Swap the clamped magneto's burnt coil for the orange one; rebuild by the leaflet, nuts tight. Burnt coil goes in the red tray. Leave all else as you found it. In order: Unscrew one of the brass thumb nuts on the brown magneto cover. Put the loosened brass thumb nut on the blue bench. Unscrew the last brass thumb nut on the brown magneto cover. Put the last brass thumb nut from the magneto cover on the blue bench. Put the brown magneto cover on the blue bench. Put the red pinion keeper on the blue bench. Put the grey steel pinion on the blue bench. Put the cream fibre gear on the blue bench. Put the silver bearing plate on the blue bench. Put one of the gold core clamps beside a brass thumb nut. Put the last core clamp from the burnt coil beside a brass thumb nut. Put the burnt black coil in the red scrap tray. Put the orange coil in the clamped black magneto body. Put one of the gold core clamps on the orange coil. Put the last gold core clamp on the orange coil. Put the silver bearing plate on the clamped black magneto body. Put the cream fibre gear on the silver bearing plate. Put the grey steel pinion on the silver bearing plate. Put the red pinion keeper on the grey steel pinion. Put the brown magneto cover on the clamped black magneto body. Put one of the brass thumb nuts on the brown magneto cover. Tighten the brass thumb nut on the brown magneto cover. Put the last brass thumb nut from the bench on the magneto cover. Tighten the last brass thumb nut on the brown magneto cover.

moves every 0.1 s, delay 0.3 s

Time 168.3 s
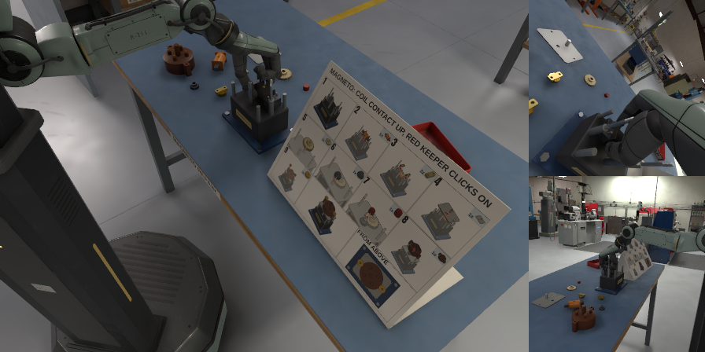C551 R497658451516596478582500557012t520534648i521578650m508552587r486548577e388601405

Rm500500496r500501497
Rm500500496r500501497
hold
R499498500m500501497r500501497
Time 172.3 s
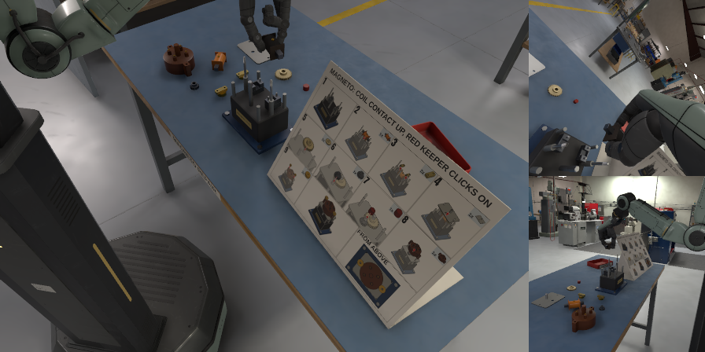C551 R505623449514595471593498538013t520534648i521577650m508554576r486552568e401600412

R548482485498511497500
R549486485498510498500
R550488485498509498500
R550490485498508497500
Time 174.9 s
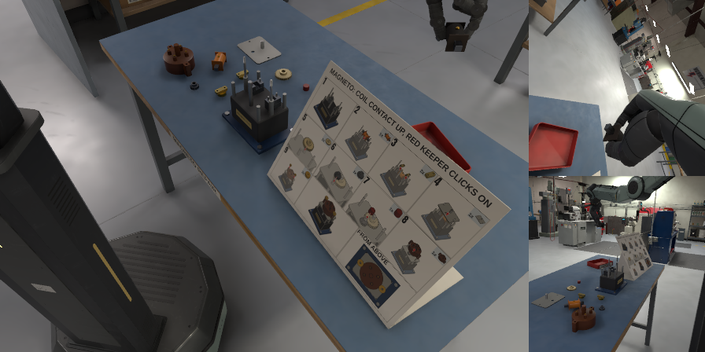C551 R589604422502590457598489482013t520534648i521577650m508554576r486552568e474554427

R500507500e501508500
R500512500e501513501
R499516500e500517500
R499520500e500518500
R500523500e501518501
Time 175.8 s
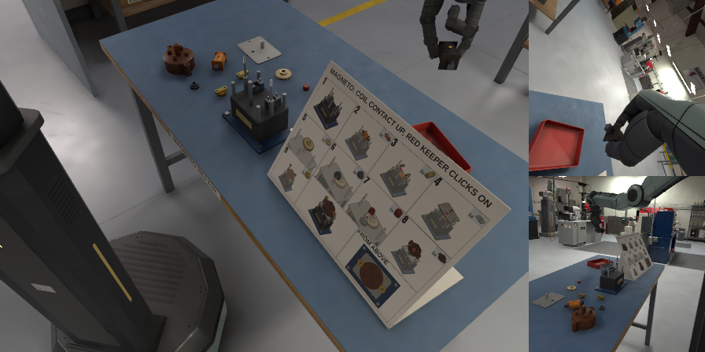C551 R589616422502590457598490482013t520534648i521577650m508554576r486552568e474563427

R500515500e501517501
R500518500e501518501
R500518500e501518501
R499517500e500518501
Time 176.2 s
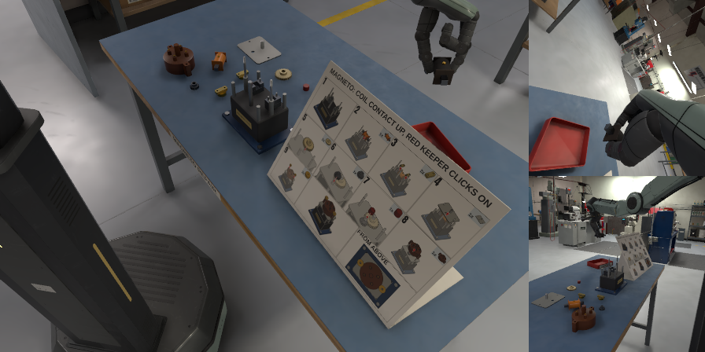C551 R589624422502590457598490482013t520534648i521577650m508554576r486552568e474572427

R499515501e500517501
R499516501e501517501
R500516500e501517500
R500517500e501518500
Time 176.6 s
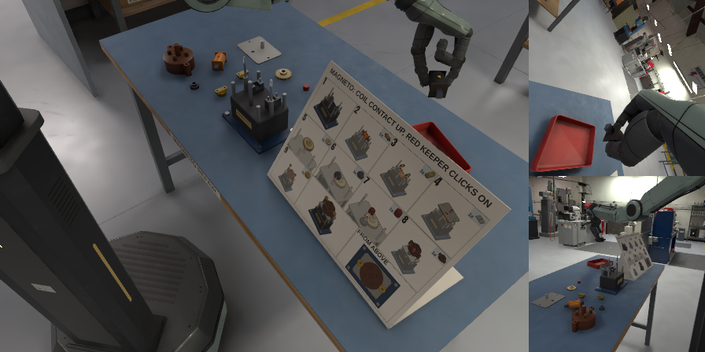C551 R589632422502590457598490482013t520534648i521577650m508554576r486552568e474580427

R500517500e501518500
R499517500e500519500
R499516500e500518500
R499516500e501517500
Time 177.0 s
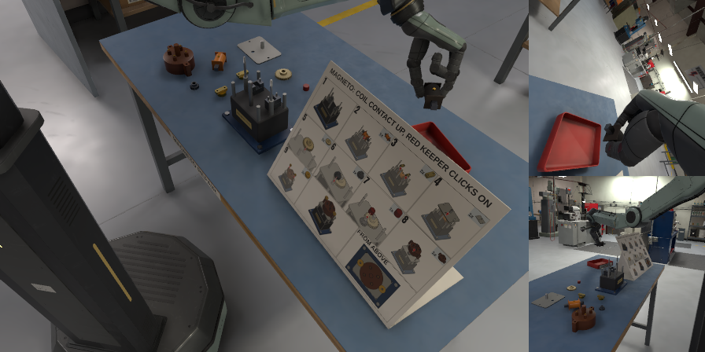C551 R589639422502590457598489482013t520534648i521577650m508554576r486552568e474587427

R500515500e501517500
R500516500e501518500
R500517500e501518500
R499518500e500518500
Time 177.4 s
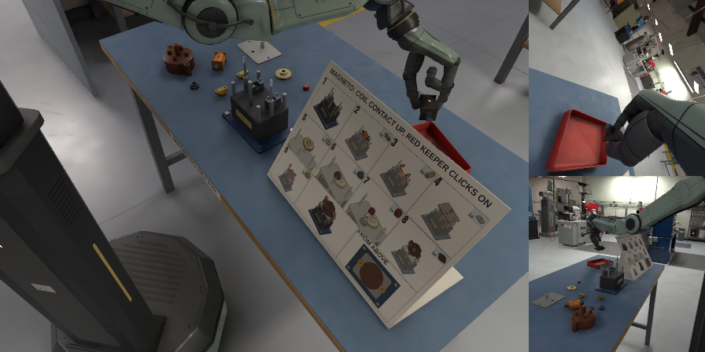C551 R589648422502590457598490482013t520534648i521577650m508554576r486552568e474595427

R499516500e500517500
R499514500e501517501
R500515500e501517501
R500517500e501518501
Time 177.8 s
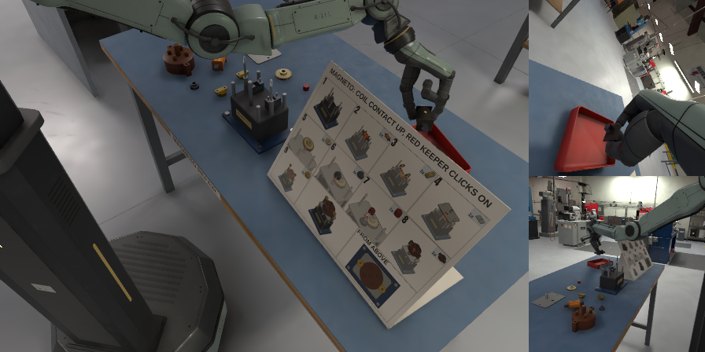C551 R589656422502590457598490482013t520534648i521577650m508554576r486552568e474604427

R500515500e501519501
R500510500e500517501
R499505500e501511500
hold
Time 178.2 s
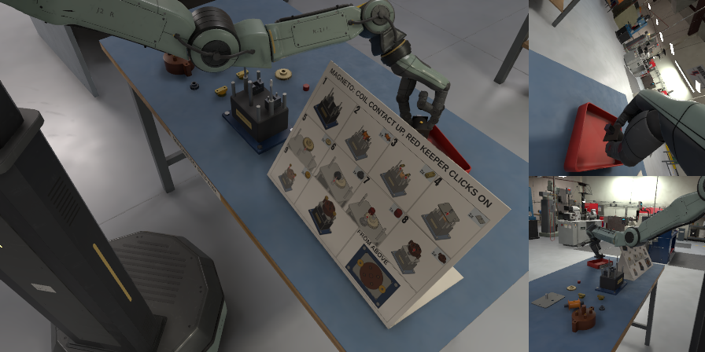C551 R589664422502590457598490482013t520534648i521577650m508554576r486552568e474611427

hold
hold
hold
R500508499
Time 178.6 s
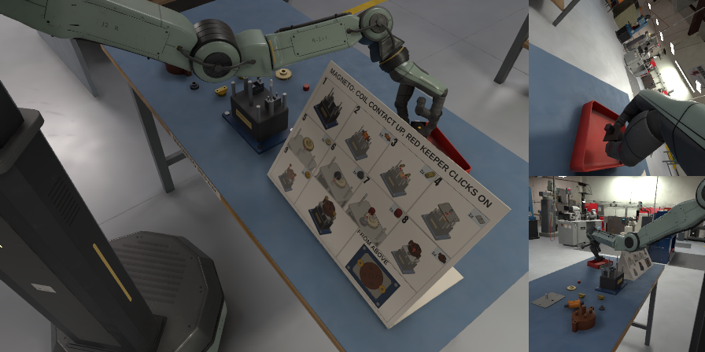C551 R589667422502590457598490482013t520534648i521577650m508554576r486552568e474617427

R501517498
R500521498
R500519500
R499515501
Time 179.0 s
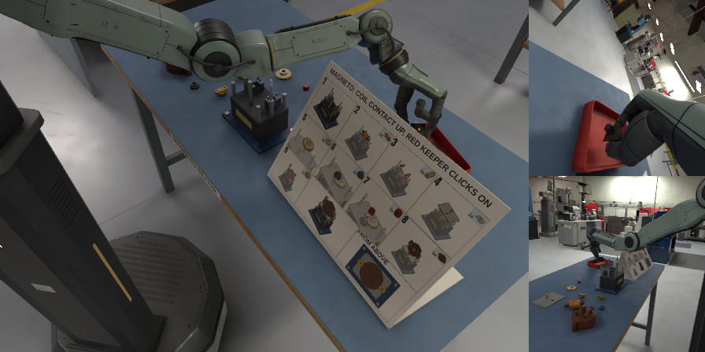C551 R589669422502590457598490482013t520534648i521577650m508554576r486552568e474616427

R500509501
R500503500
hold
hold
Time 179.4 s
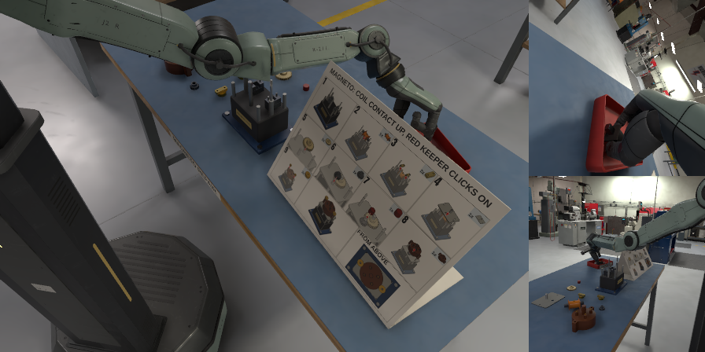C551 R590677422502590457598490482013t520534648i521577650m508554576r486552568e475615427

R500500500t502520494i503479493
Rt501507498i501493498
R499499500t500499500i500501500
hold
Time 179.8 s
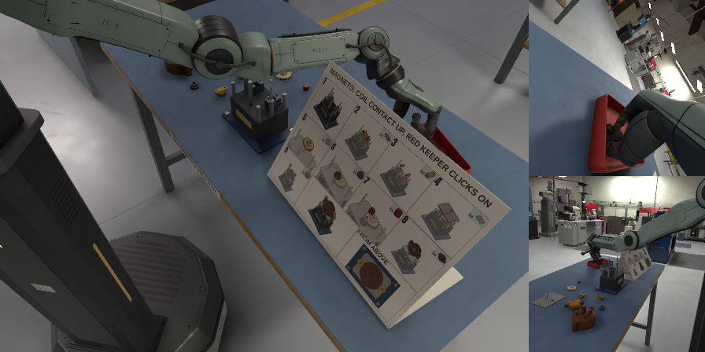C551 R590678422502590457598489482013t520534648i521577650m508554576r486552568e475615427

R500499500
Rt500499500i500500499
Rt500498500i500502500
Rt500495500i499506500m500499504r500498503
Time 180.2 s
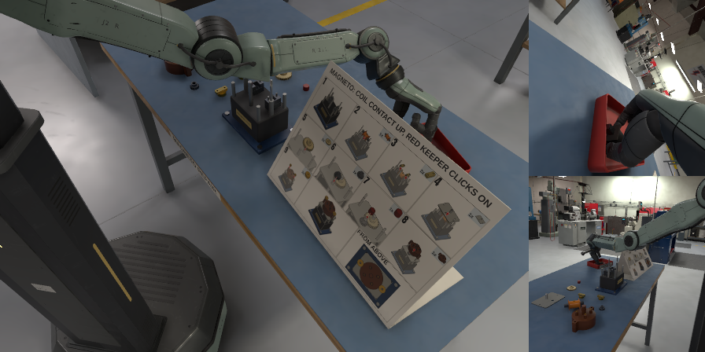C551 R590678422502590457598489482016t520532649i521580650m508554576r486552568e475615427

Rt500495500m500499507r500497507
Rt500498500i499503500m500500507r500497508
Rm499500507r500499507
Rm500500503r500500505
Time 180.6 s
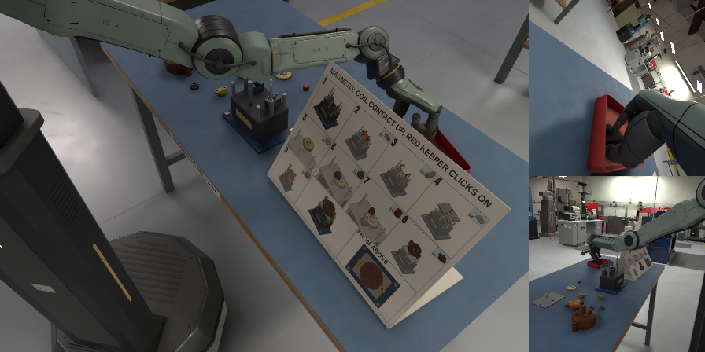C551 R590678422502590457598489482021t519528649i520584650m508553578r486551570e475615427

Rm500500503r500500503
Rm500500503
hold
Rm500500502
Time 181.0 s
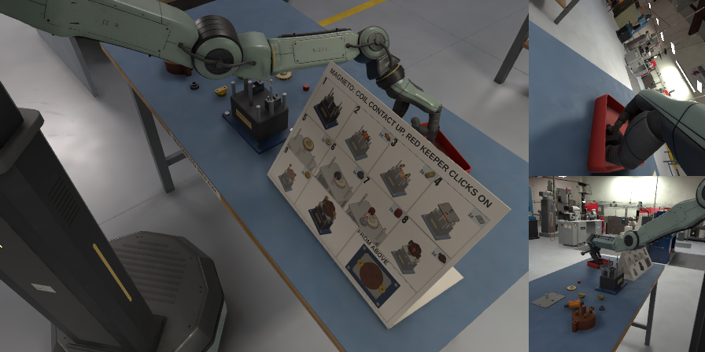C551 R590678422502590457598489482023t519527649i520586650m508553585r486549579e475615427

Rm500500502
R500499500
R500497500
R500493500e501492501
R499489500e501485501
R499483500e501482501
R499480500e500480500
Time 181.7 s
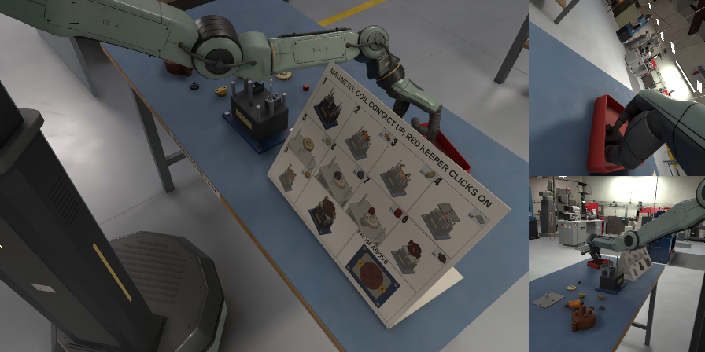C551 R590677422502590457598489482023t519527649i520585650m508553590r486549579e475615427

R500476500e501478500
R500473500e500478500
R500472500e500479500
R499476500e500479500
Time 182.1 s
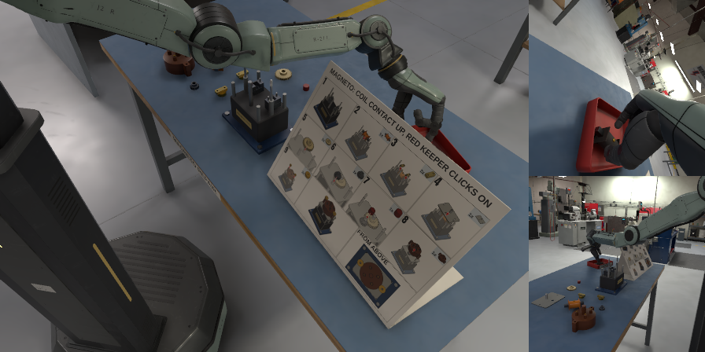C551 R590670422502590457598489482023t519527649i520585650m508553590r486549579e475607427

R499479500e501478500
R500478500e501477500
R500477500e501477500
R499478500e501478500
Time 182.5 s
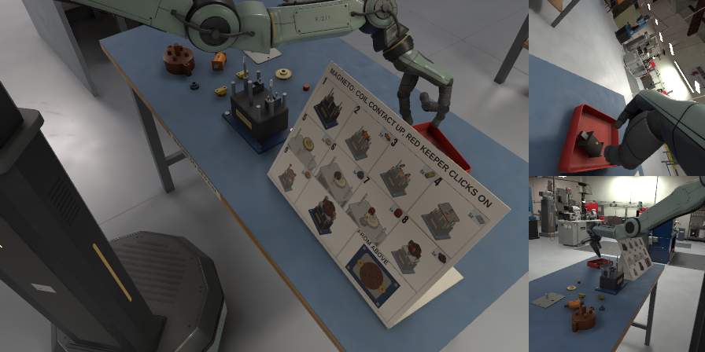C551 R590658422502590457598489482023t519527649i520585650m508553590r486549579e475597427

R499479500e500478500
R500478500e501477500
R500478500e501477500
R500478500e501478500
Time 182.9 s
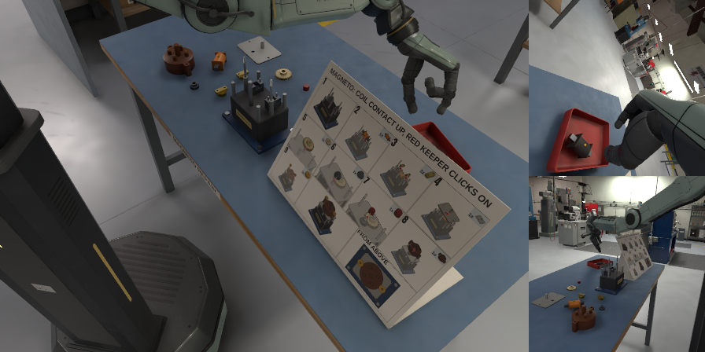C551 R590648422502590457598489482023t519527649i520585650m508553590r486549579e475587427

R500479500e501478500
R499478500e500479500
R499478500e500478500
R500479500e501477500
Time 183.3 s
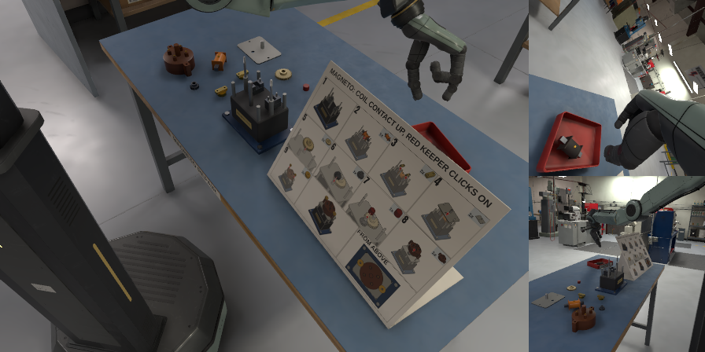C551 R590639422502590457598489482023t519527649i520585650m508553590r486549579e475577427

R500478500e501477500
R500477500e501478500
R499478500e500478500
R499480500e501478500
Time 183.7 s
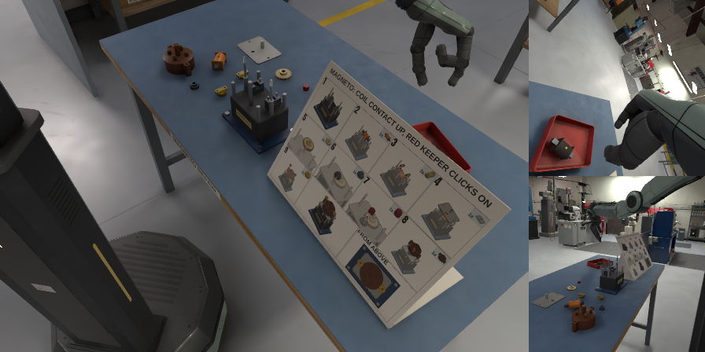C551 R590629422502590457598489482023t519527649i520585650m508553590r486549579e475568427

R500482500e501476501
R500486500e502479501
R500491500e501487500
R500495500
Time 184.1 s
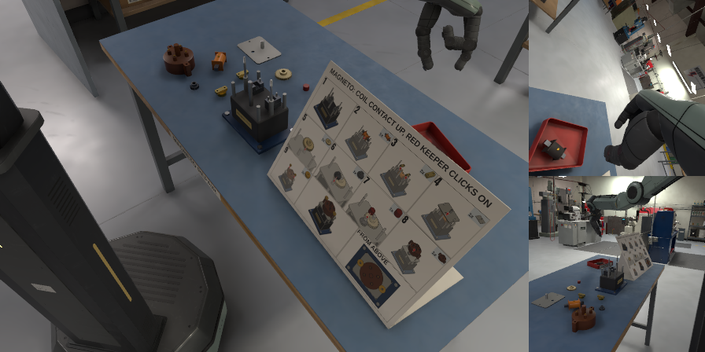C551 R590619422502590457598489482023t519527649i520585650m508553590r486549579e475558427

hold
hold
hold
R489499507
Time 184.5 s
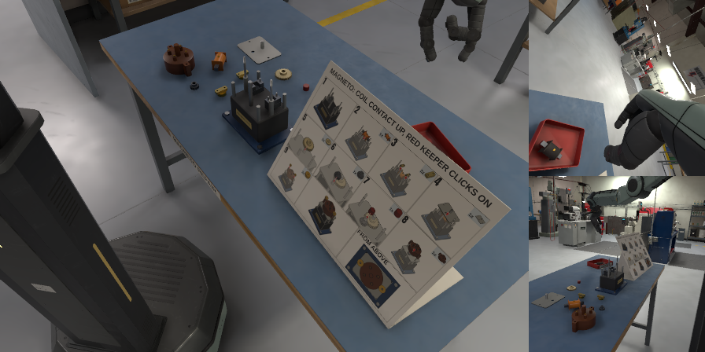C551 R590615422502590457598489482023t519527649i520585650m508553590r486549579e475552427

R478500516
R469501522500500501500
R465500526501500501500
R462501528
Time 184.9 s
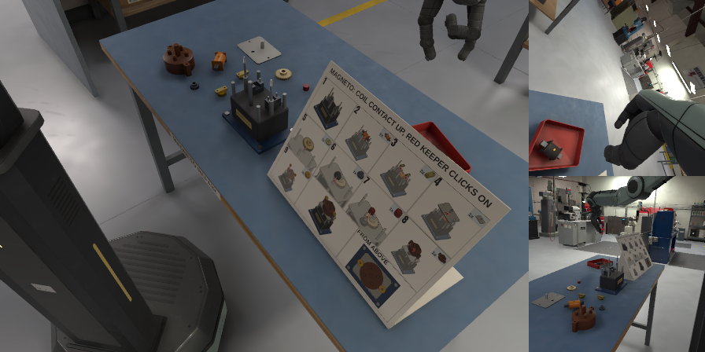C551 R588615423502590457598489482023t519527649i520586650m508553590r486549579e473555428

R460501530501500501500
R458502532
R456503532
R456503533501500502500
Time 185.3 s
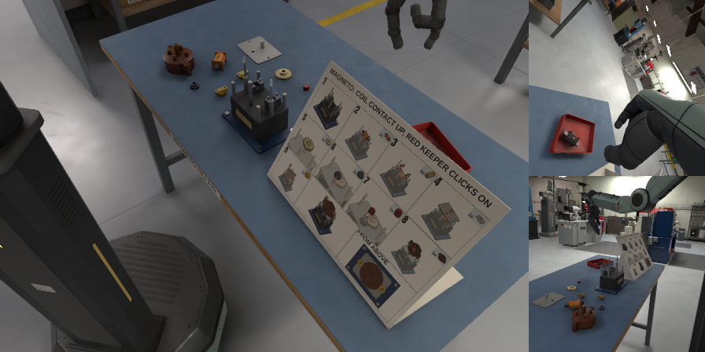C551 R573615434502591458598490482023t519527649i520586650m508553590r486549579e460569431

R456503533
R457503532501501501500
R457504532501501501500
R457505532501500502500
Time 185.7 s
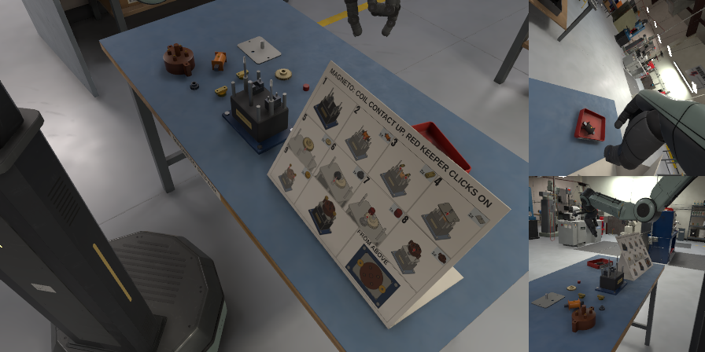C551 R555616448502592460598490483023t519527649i520586650m508553590r486549579e447579434

R456506532502500502500
R456507533
R457507533501500502500
R458508532502500502500
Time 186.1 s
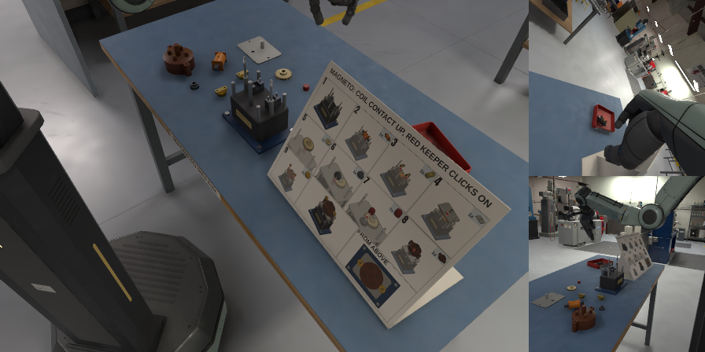C551 R536618462501592461598491482023t519527649i520586650m508553590r486549579e435585438

R458509532
R457511531502500501500
R457512531
R458513531502500502500
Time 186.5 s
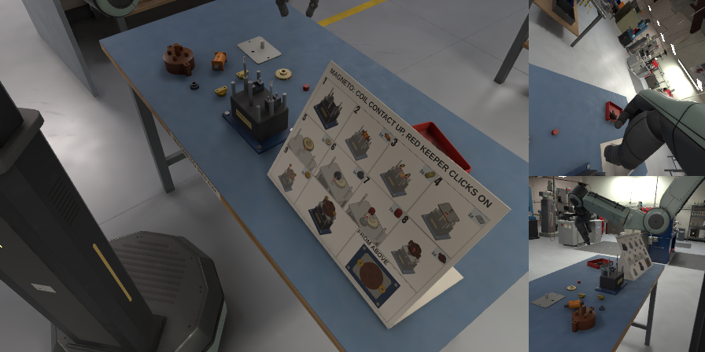C551 R517621477500593464598493482023t519527649i520586650m508553590r486549579e426588441

R459515531502500502500
R459518530502500502500
R460520529503499502500
R462523528503499502500
